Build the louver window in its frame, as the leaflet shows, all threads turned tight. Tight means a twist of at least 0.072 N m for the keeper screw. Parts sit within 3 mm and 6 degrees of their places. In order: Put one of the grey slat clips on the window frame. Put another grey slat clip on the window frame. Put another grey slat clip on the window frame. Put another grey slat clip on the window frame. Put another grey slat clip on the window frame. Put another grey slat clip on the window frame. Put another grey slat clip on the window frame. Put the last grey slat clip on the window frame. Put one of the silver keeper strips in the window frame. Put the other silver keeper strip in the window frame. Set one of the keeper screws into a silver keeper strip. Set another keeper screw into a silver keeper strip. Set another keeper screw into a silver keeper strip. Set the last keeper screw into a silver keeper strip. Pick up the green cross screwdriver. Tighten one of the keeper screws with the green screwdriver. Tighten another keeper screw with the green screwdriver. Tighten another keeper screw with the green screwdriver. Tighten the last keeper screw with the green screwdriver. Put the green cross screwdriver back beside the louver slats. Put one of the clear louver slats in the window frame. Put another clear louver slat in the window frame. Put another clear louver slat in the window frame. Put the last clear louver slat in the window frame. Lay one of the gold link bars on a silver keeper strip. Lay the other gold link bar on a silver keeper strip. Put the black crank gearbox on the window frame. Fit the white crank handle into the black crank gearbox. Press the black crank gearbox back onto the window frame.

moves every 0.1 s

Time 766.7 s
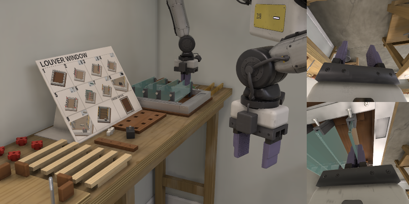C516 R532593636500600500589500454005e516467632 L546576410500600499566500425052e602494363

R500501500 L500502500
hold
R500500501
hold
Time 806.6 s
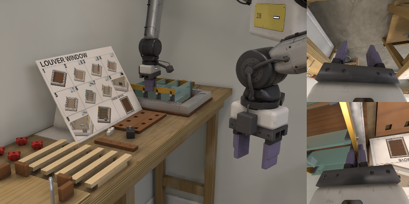C516 R493594613500600500454500411008e510469626 L546577410500600499566500425052e602494363

R500500500
hold
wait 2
R500500500 L500501500
R500501500e501502501 L500502500e500502500
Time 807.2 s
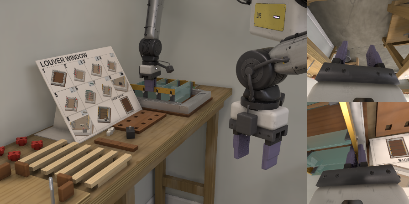C516 R493594613500600500454500411008e510469626 L546577410500600499566500425052e602494363

R500503500 L500503500
R500503500e501503500 L500503500e500504500
R500503500 L500503500
R500504500e501504500 L500504500e500505500
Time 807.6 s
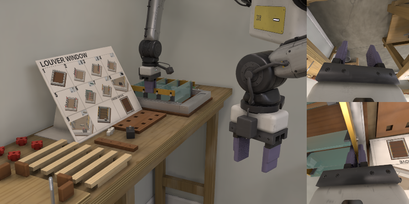C516 R493595613500600500454500411008e511470626 L546579410500600499566499425052e602495363

R500504500 L499504500
R500505500e500505501 L500505500
R500504500e500504501 L500504500e500504500
R500504500 L500504500
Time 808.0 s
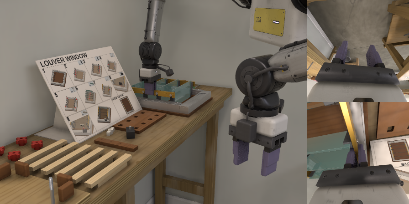C516 R493598613500600500454500411008e510472626 L546581410500600499566500425052e602497363

R500502500 L500503500
R500500500 L500500500
hold
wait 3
R500500500500500500514
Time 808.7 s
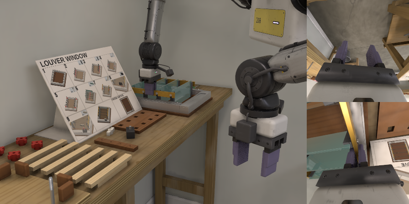C516 R493598613500600500454500411008e511473626 L546581410500600499566500425052e602498363

hold
hold
hold
hold
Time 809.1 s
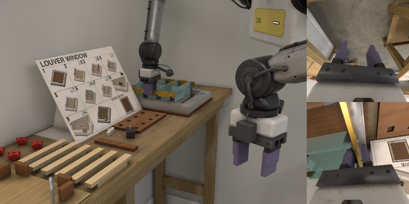C516 R493598613500600500454500411022e511473626 L546581410500600499566500425052e602498363

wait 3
R500499500 L500499500
R500494500e500494500 L500494500e500494500
R500486500e500486500 L500486500e500485500
R499479500e500479500 L500479500e500479500
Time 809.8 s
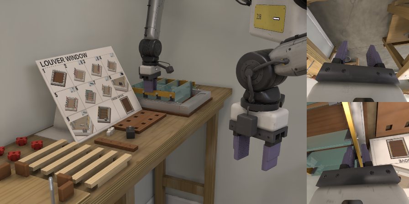C516 R493594613500600500454500411022e511469626 L546578410500600499566500425052e602495363

R500477500e501477500 L500476500e501477500
R500478500e501479501 L500478500e501479500
R500483500e499483499 L500484500e499482500
R500492500 L500492500
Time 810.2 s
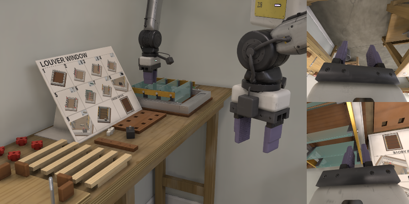C516 R493585613500600500454500411022e511460626 L546568410500600499566500425052e602486363

hold
hold
hold
hold
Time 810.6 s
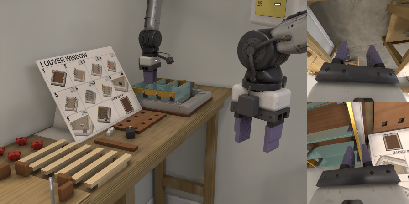C516 R493585613500600500454500411022e510460626 L546568410500600499566500425052e602485363

hold
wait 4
R502497504500498500505e506498507
R505493509500495500500e513497517
R510489516500492500500e524496529
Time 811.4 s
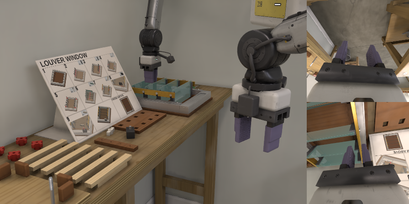C516 R494584615500600500457500410022e513459629 L546568410500600499566500425052e602485363

R512486522500489500511e530493532
R516484528500486500500
R518481531500484500506
R519479531500483500500
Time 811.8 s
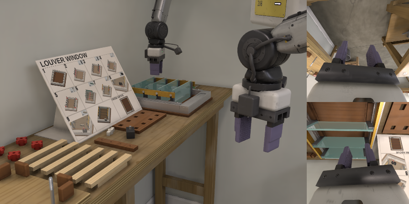C516 R500577626499600500475500403037e527455642 L546568410500600499566500425052e602485363

R519479530500483499503
R516482527500486499500
R512485523500489500500
R509490516501491500500
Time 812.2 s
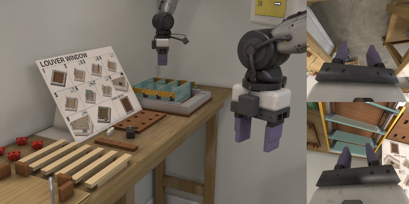C516 R507569638500600499496499400040e542450651 L546568410500600499566500425052e602485363

R506494510501494500500
hold
R501499501500499499505
hold
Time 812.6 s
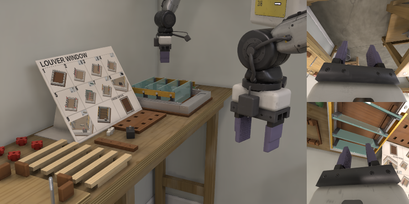C516 R508567640500600500502500400040e545449652 L546568410500600499566500425052e602485363

R499500500500500500500
hold
R500500500500500500505
R500500500500500500497
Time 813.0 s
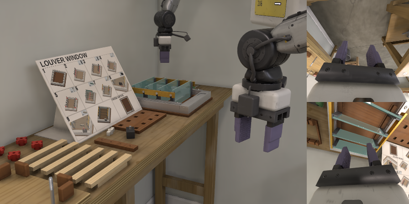C516 R508567640500600500502500400045e545449652 L546568410500600499566500425052e602485363

hold
R500500500
hold
hold
Re504502503
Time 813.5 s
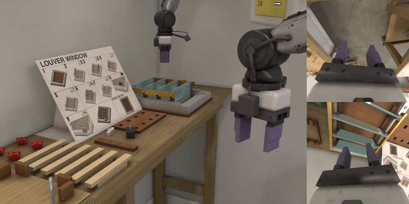C516 R508567640500600500502500400043e545449652 L546568410500600499566500425052e602485363

Re515510511
Re525517517
R500500501e528521519 L500500500
Re527523517
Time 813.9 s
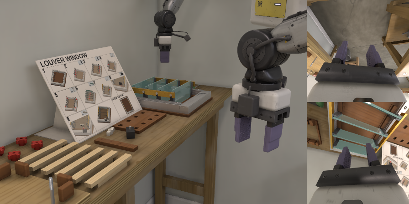C516 R508567640500600500502500400043e553455658 L546568410500600499566500425052e602485363

Re526524515
Re524524513
Re521523511
R500500500e518521508
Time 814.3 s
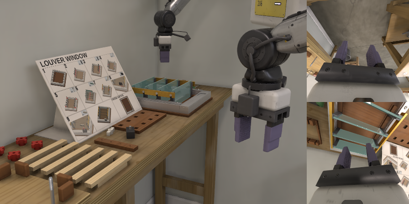C516 R508567641500600500502500400043e563465664 L546568410500600499566500425052e602485363

Re515519506
Re512516505
Re510513504
Re508513503
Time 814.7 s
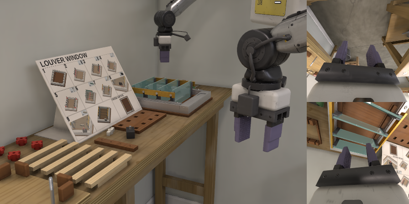C516 R508567641500600500502500400043e569472666 L546568410500600499566500425052e602484363

Re507511502
hold
Re505507501
hold
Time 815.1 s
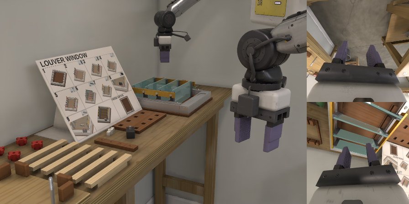C516 R508567641500600500502500400043e571476666 L546568410500600499566500425052e602485363

Re505507501
hold
R500500499e504506501
hold
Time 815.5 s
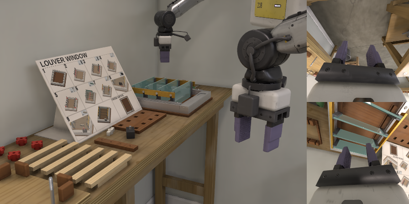C516 R508567640500600500502500400043e573478667 L546568410500600499566500425052e602485363

Re503506501
hold
hold
Re503504501
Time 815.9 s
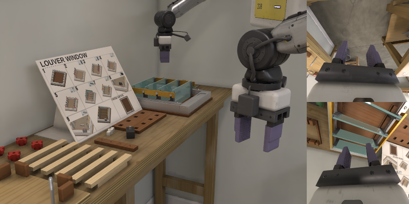C516 R508567640500600500502500400043e574479667 L546568410500600499566500425052e602486363

Le498498500
Re503505501
hold
hold
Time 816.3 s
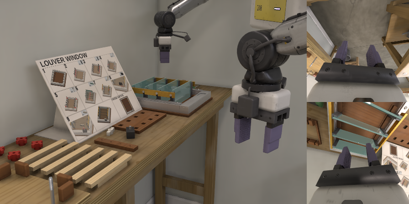C516 R508568640500600500502500400043e575482667 L546569410500600499566500425052e602486363

Re502502500
Le498497500
Re501502500
hold
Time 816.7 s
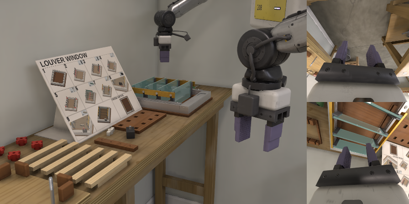C516 R508568640500600500502500400043e575481667 L546569410500600499566500425052e602485363

hold
hold
R498500496500499500500
R498501491500496500500
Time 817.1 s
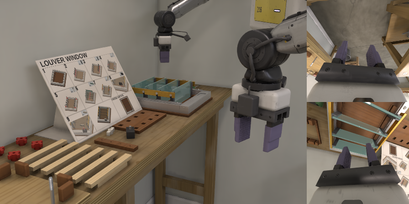C516 R508567640500600500502500400043e575482667 L546568410500600499566500425052e602485363

R497501485500493500500
R495502480500491500500
R494503474500488500500
R494503469500486500500
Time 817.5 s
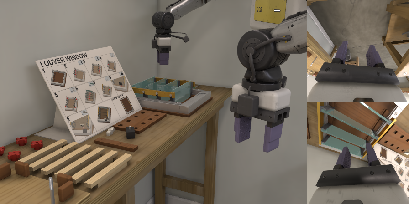C516 R506568632500600500516500401043e571487667 L546568410500600499566500425052e602485363

R493503465500484500500
R492503463500483500500
R493504462500482500500
R493505461500482500500
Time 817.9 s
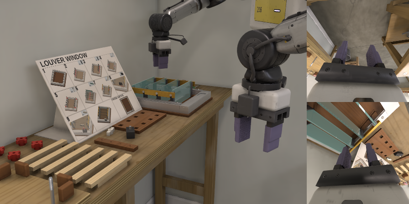C516 R503570614500600500543500410043e563495664 L546568410500600499566499425052e602486363

R493504461500482500500
R492504461500482500500
R492505461500482500500
R492506461500482500500
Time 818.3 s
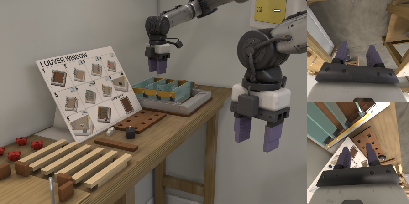C516 R500571599500600500563500422043e553506659 L546568410500600499566499425052e602486363

R491507461500482500500e472522481
R489509461500482500500
R487511461499483500500
R487512460499482500500
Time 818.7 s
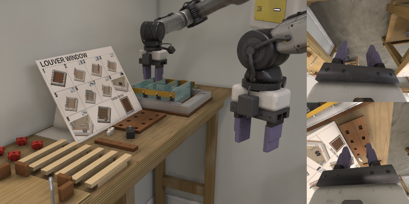C516 R495576581500600500583500444043e540516650 L546568410500600499566499425052e602485363

R486512460500482500500
R484512460500482500500
R484513459500482500500
R484513459500482500500
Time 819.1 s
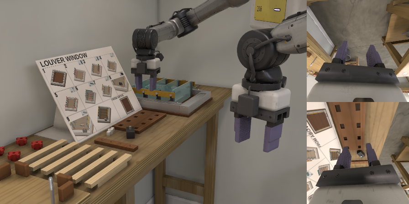C516 R489580565501600500594499465043e528525636 L546568410500600499566499425052e602485363

R485513459500482501500e473512465
R485512459500483501500
R485511461500483500500
R485511463500484500500
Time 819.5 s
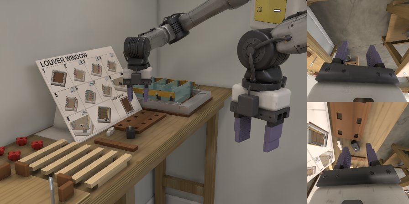C516 R482586546501600500600499494043e518530621 L546568410500600499566499425052e602485363

R487512467500486500500
R489513471500488500500
R492517477499491500500
R494520484499494501500
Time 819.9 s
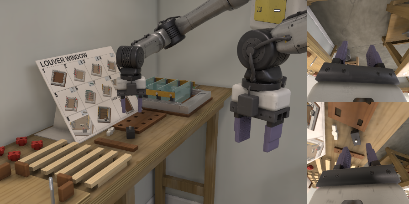C516 R478593535501600500600499510043e513533608 L546568410500600499566499425052e602485363

R496520491
R497517495
R498512497
R499508498500500500500
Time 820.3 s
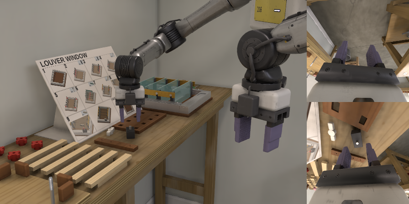C516 R477599532500600500599500511043e513537604 L546568410500600499566500425052e602485363

R500504499
hold
R500500500
hold
R500501500500500500503
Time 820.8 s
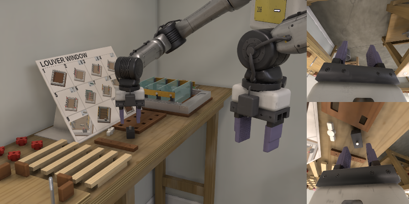C516 R476600532500600500599500511043e513537603 L546568410500600499566500425052e602485363

R500503500
R500505500
R500506499500501500495
R500506499
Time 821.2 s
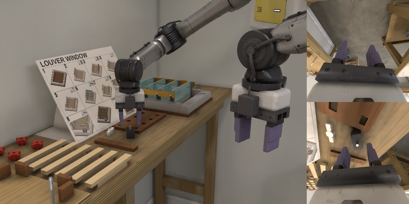C516 R476602532500600500599500511046e513538603 L546568410500600499566500425052e602485363

R500506499
R500505500
R500505500
R500506499
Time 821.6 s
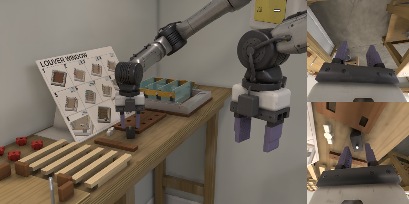C516 R476605532500600500599500510038e514539602 L546568410500600499566500425052e602485363

R500506499
R500506499
R500506500
R500506500
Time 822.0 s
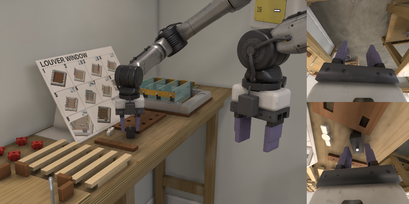C516 R476607532500600500599500510038e514540601 L546568410500600499566500425052e602485363

R500506500
R500506500
R500506500
R500506500
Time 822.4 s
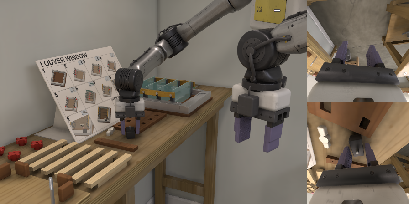C516 R476610531500600500599500511038e514541600 L546568410500600499566500425052e602485363

R500505500
R500505500
R500504500
hold
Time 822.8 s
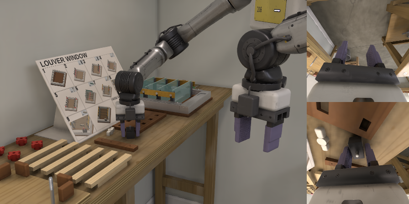C516 R477612532500600500599500510038e515542600 L546568410500600499566500425052e602485363

hold
R500500500500500500463
hold
hold
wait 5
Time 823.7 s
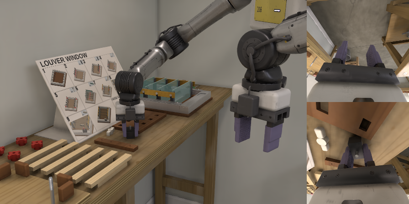C516 R477612532500600500599500510028e515542600 L546568410500600499566500425052e602485363

hold
hold
R500496500
R500492500
R499487500
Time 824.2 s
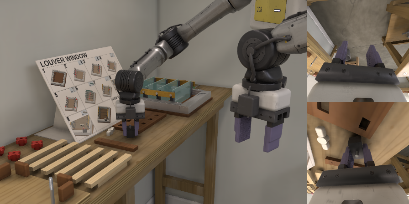C516 R477610531500600500599500511027e515541600 L546568410500600499566500425052e602485363

R500484502
R504481504500501500500
R508479507500502500500
R512478510500504500500e500490518
